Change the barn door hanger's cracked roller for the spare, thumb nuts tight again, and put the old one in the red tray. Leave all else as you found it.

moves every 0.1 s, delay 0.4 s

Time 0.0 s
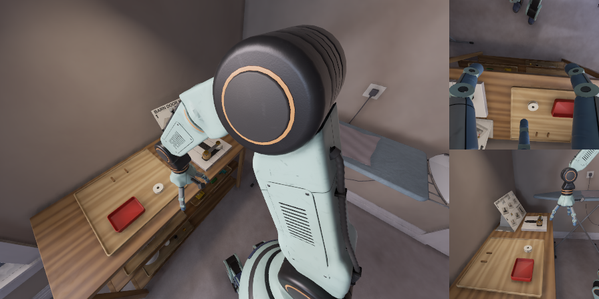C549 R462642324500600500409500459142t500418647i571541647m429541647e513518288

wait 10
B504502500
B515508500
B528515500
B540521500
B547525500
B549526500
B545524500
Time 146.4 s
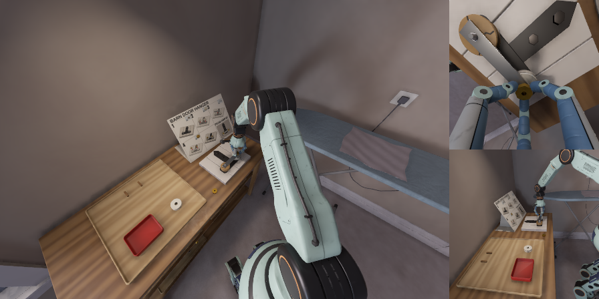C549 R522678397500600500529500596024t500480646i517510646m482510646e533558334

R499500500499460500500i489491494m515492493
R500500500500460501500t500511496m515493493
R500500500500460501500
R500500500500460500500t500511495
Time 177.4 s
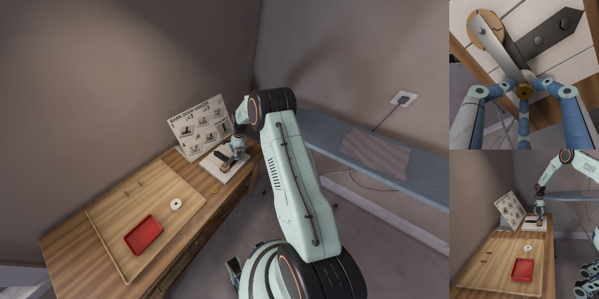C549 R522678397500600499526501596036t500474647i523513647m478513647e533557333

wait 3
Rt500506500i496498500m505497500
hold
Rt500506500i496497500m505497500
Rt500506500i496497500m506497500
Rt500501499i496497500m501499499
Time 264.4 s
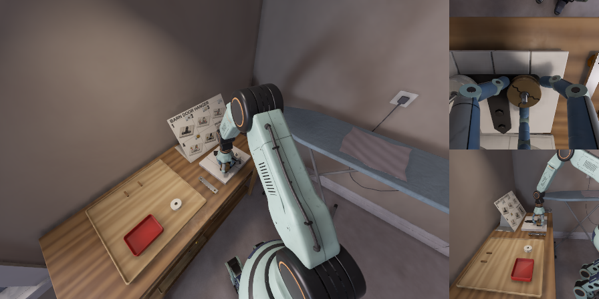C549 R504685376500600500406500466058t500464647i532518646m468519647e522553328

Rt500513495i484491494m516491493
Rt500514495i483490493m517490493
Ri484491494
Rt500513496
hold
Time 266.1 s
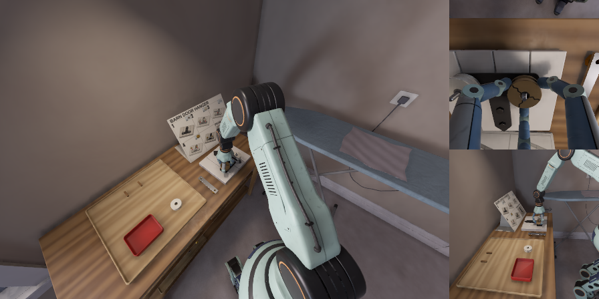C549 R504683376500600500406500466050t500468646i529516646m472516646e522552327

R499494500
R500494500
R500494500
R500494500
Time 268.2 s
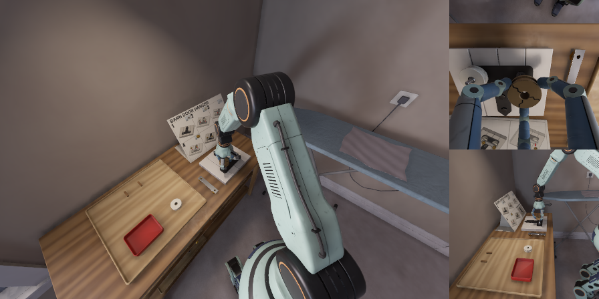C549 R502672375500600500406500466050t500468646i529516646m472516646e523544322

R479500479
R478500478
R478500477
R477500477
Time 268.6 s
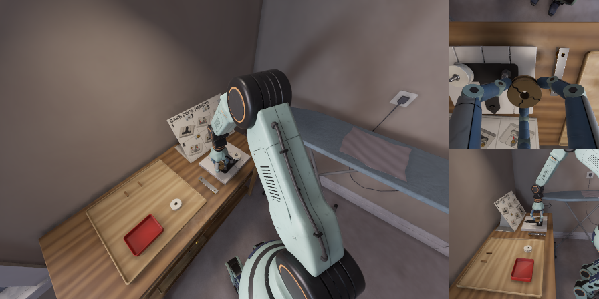C549 R495671368500600500406500466050t500468646i529516646m472516646e520542318

R476501475
R474501474
R474500474
R474500474
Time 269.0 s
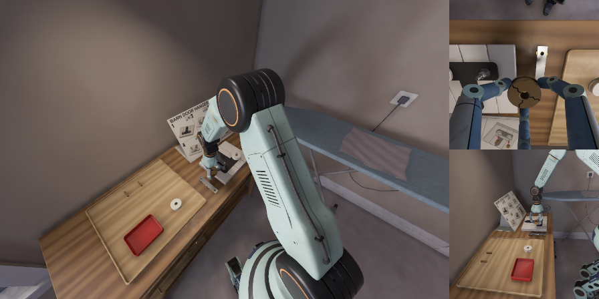C549 R485671358500600500406500466050t500468646i529516646m472516646e515540314

R474501474
R473501474
R472500473
R472500472
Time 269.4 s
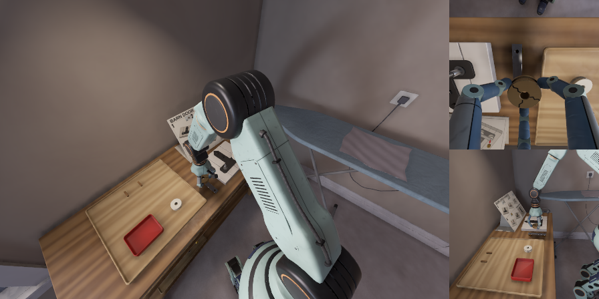C549 R474671347500600500406500466050t500468646i529516646m472516646e509539309

R472500472
R473500473
R473500473
R473501473499500500500
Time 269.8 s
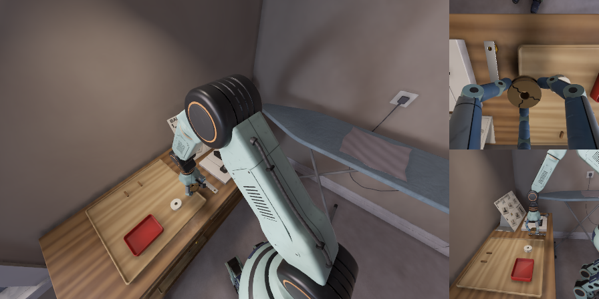C549 R462671335500600500406500466050t500468646i529516646m472516646e503538303

R473501473
R474500473
R473499473
R474499473i483492494m516491494
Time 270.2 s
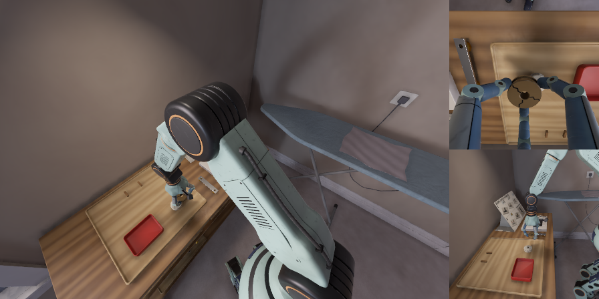C549 R450672323500600500406500466050t500468646i529516646m472516646e496539297

R474500474
R475501475
R475500476
R477500477
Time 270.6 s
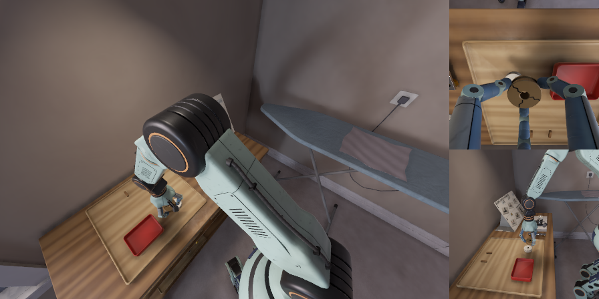C549 R439672311500600500406500466050t500468646i529516646m472516646e490541291

R478500478
R478500478500500500500
R479502479
R480504480
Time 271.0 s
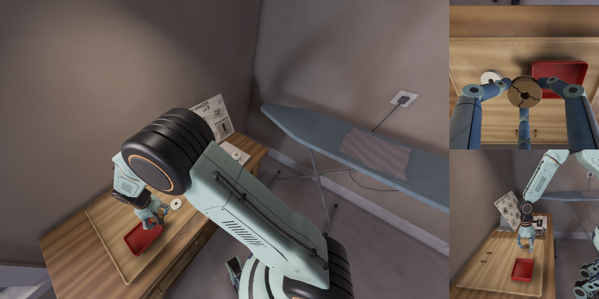C549 R428672301500600500406500466050t500468646i529517646m472516646e484544285

R483508482
R488513488
R493517493
R497518497
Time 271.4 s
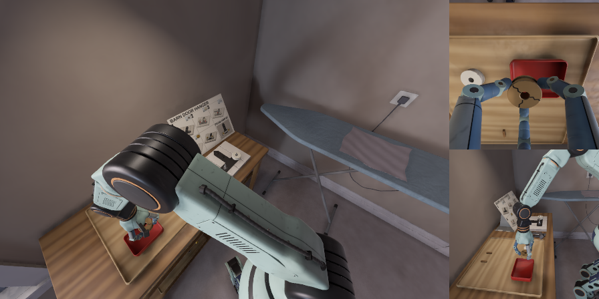C549 R419672291501600500406501466050t500468646i529517646m472516646e479547280

R499517499
R500511500
hold
hold
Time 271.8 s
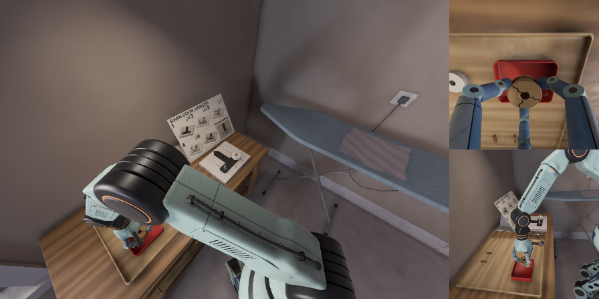C549 R414678287501600500406501466050t500468646i529517646m472516646e474553278

hold
R500504500
R500508500
R499511500
R500511499
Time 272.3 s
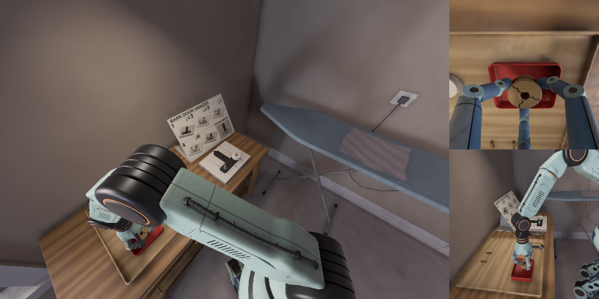C549 R414682287501600500406500466050t500468646i529517646m472516646e472556278

R500511499
R500509500
R499505500
hold
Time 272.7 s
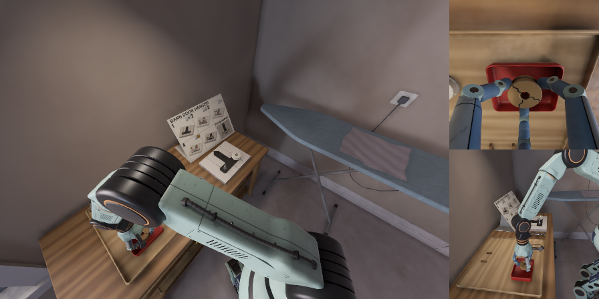C549 R414685286501600500406500466050t500468646i529517646m472516646e471558278

R500500500
hold
hold
R500501500
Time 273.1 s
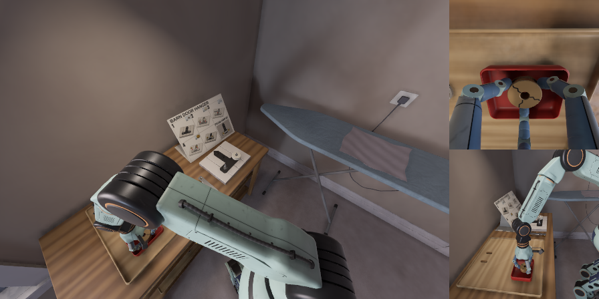C549 R414689286501600500406500466050t500468646i529517646m472516646e470560278

R500502500
R500502500
R500502500
R500503500
R500503500
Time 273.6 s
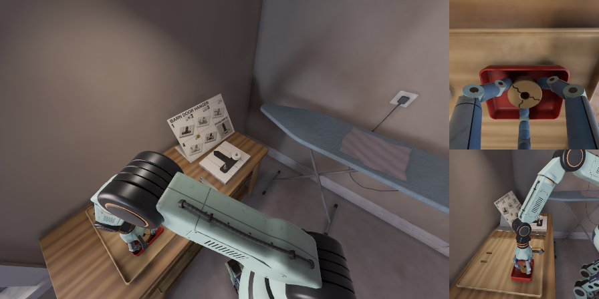C549 R414689286501600500406500466050t500468646i529517646m472516646e470561278

R500503500
R500503500
R500503500
R501503500
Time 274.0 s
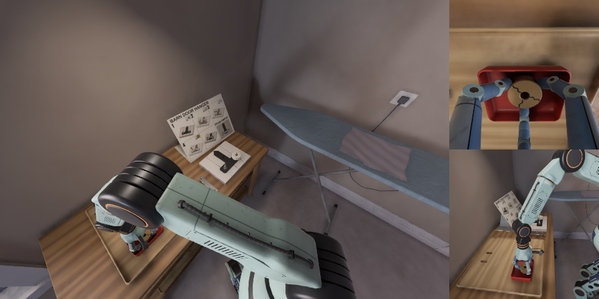C549 R414690286500600500406500466050t500468646i529517646m472516646e469561278

R501503500
R500503500
R500500500i484491494m516491495
hold
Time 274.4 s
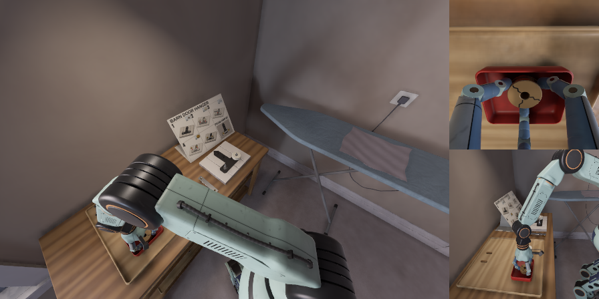C549 R414692286500600500406500466050t500468646i529517646m472516646e469562278

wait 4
Rt500511496i486492495m514492495
Rt500505499i494497499m506497499
Rt500499500i501500500m499500500
Rt500497500i502501500m498501500
Rt500496500i504502500m496502500
Rt500497500i503502500
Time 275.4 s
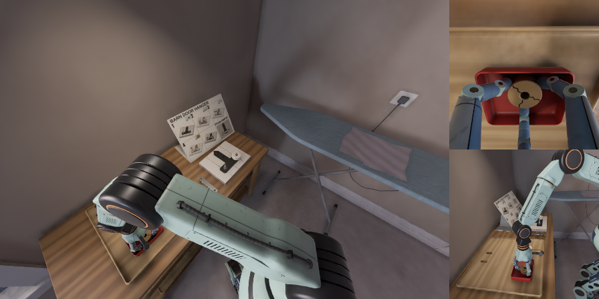C549 R414692286500600500406500466050t500468646i529517646m472517646e469563278

Rm497502500
Ri500501500m497502500
Rt500499500
hold
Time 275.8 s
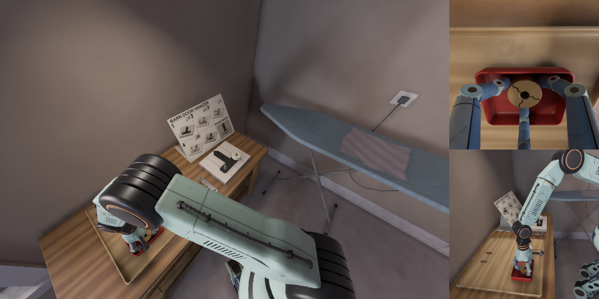C549 R414692286500600500406500466055t500465646i532518646m470517646e469563278

Rm498501501
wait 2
R500496500
R500492500
R500489500t500499500
R500488500m500500499
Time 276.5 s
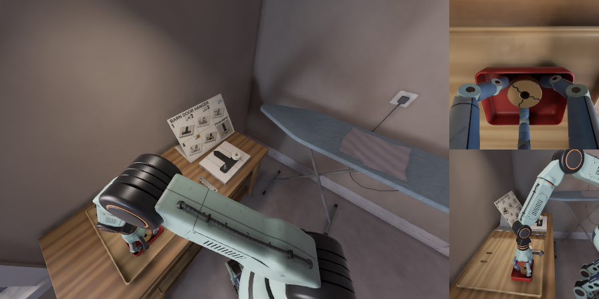C549 R414692286500600500406500466061t500462646i533519646m467519646e469563278

R499486500i501500500
R499485500
R500484501
R502484502t500499500
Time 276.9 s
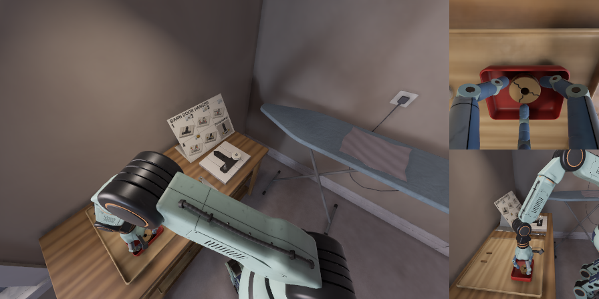C549 R414689286500600500406500466062t500462646i533519646m466520647e470561278

R505485505
R507487509t500498500i501501500m499500500
R509493513
R511497515t500498500i502501500m498501500
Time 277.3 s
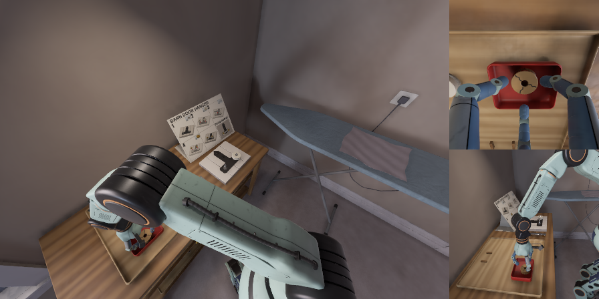C549 R414682287500600500406500466062t500461646i534519646m466520646e472556278

R512500517
R511500517t500498500i502501500
R512501517
R512500517t500498500i502501500m498501500
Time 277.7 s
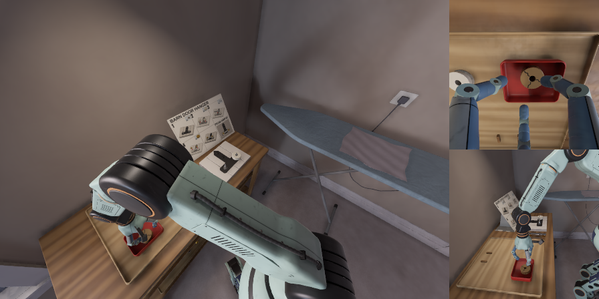C549 R417678291500600500406500466064t500460646i534520646m465520646e475552279

R512501517
R512501516t500498500i502501500
R513501517
R512500517
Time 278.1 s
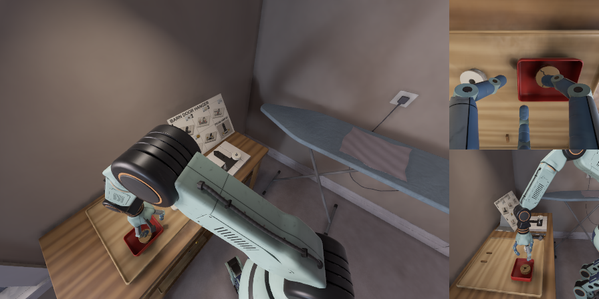C549 R423678298500600500406500466068t500458646i536521646m464521646e478550284

R512501517
R512501517
R513501517
R512500516
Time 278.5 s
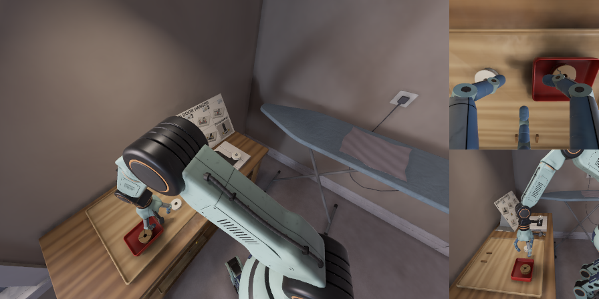C549 R428678306500600499406500466071t500456646i538522646m463521646e481549288

R511501515
R511501515
R510501514
R509502513
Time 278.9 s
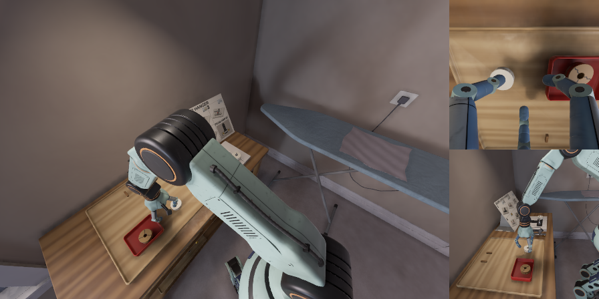C549 R433678313500600499406500466071t500456646i538522646m463521646e484548292

R508506511
R506509509
R504511505
R502512502
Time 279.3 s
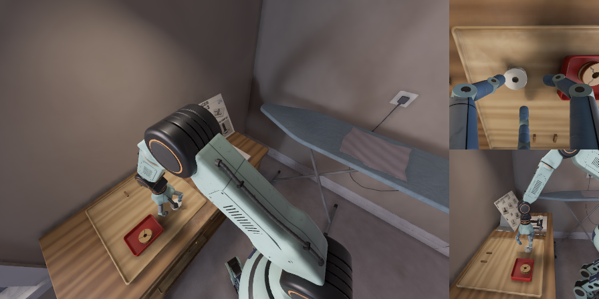C549 R438679319500600499406500466071t500456646i538522646m463521646e486548295

R500511500
R499510500
R500506500
R500502500
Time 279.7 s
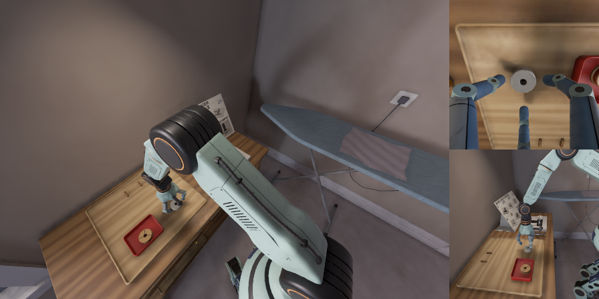C549 R440683322501600499406500466072t500456646i538522646m463521646e486550298

hold
hold
R500501500
R501503500
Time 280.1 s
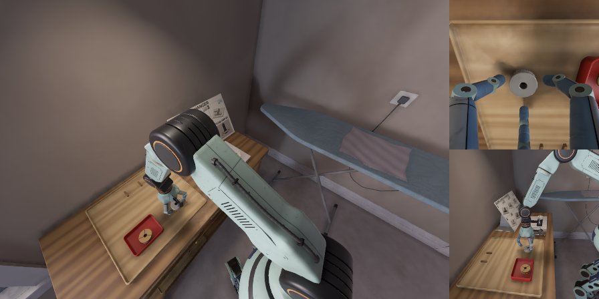C549 R440686322501600500406500466072t500456646i538522646m463521646e485553299

R501505500
R501506500
R501506501501500500500
R501506501
R500506500
R500505500
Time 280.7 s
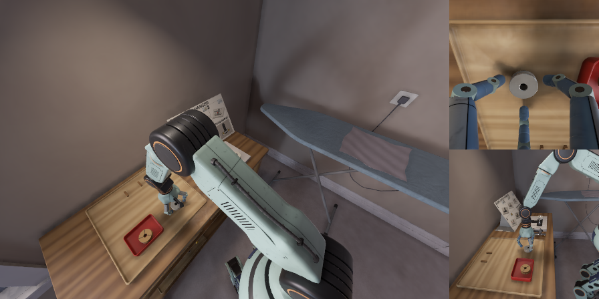C549 R440687322501600500406500466072t500456646i538522646m463521646e484554299

R500505500
R500506500
R500506500
R500504500
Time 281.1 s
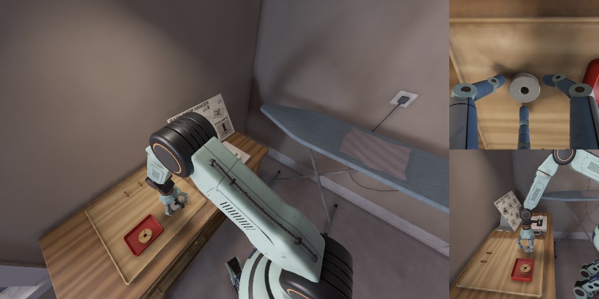C549 R441690323501600500406501466072t500456646i538522646m463521646e483556300

hold
hold
Rt500502500i498499500m501499500
Rt500505500i496498500m504498500
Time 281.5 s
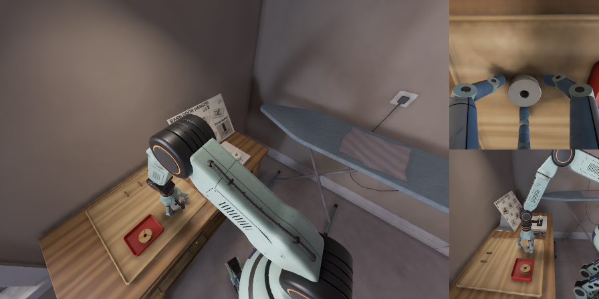C549 R441692323501600500406501466072t500456646i538522646m463521646e483557300

hold
Rt500505500i496498500
Rt500505500i496498500m504498500
Rt500505500i496498500
Rt500505500i496498500m503498500
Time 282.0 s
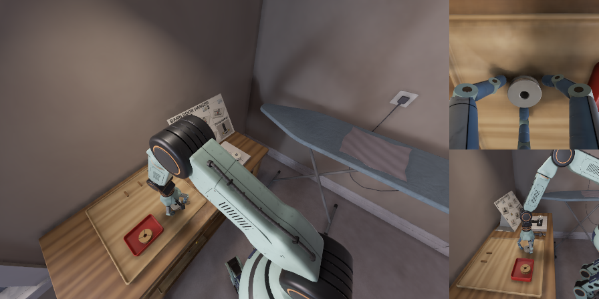C549 R441693323501600500406501466067t500459646i536521646m464520646e483557300

Rt500505500i496498500m503498500
Rt500505500i496498500m503498500
Rt500501500i500499500m500500501
Rt500505498i494496498m506496498
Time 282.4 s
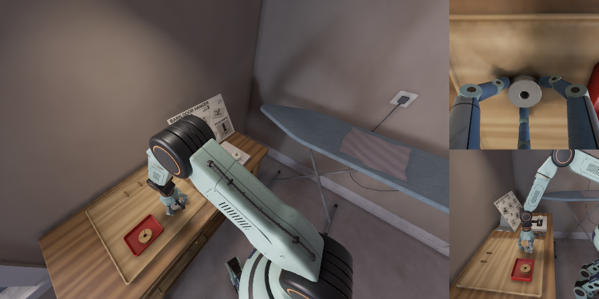C549 R441693323501600500406501466057t500465646i532518646m468518646e483557300

Rt500510497i487492496m513492496
Rt500513496i483490494m517490494
Rt500513496
hold
Rm515492495
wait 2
R500493500
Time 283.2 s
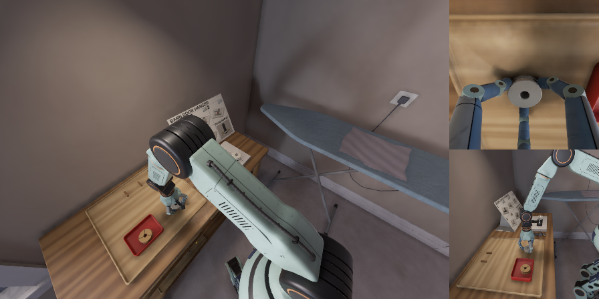C549 R441693323501600500406501466050t500468646i529517646m471517646e483558300

R500485500
R500480500
R501479500
R504479503
R507479507
R513482511
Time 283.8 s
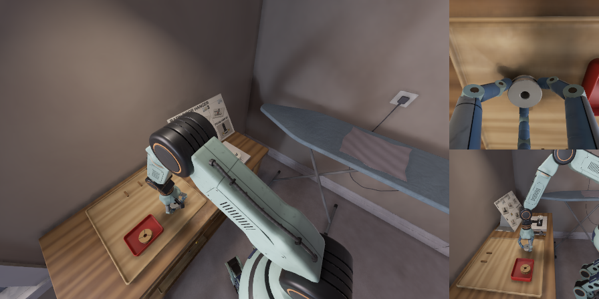C549 R441689323500600501406501466050t500468646i529517646m471517646e484555300

R519486515
R522490519
R524494520
R525496521
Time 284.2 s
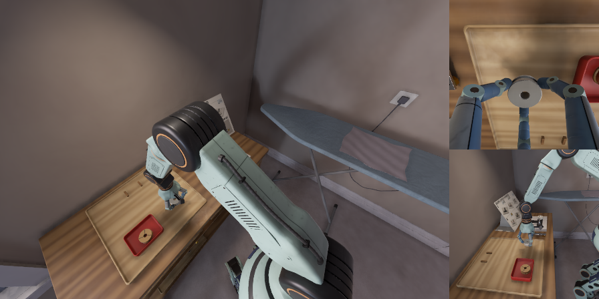C549 R443680325500600501406500466050t500468646i529517646m471517646e488549299

R525497521
R526496522500500500500
R527495523
R527496523
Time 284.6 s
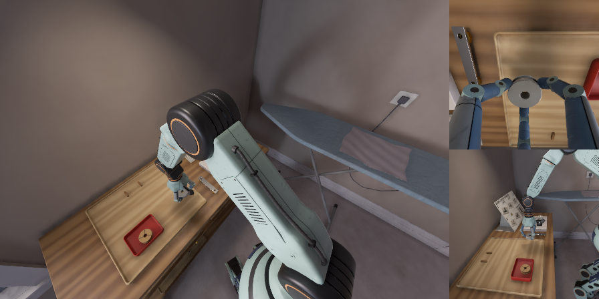C549 R452676333500600500406500466050t500468646i529517646m471517646e494544302

R527496523
R527495523
R528494523
R527495523500500500500
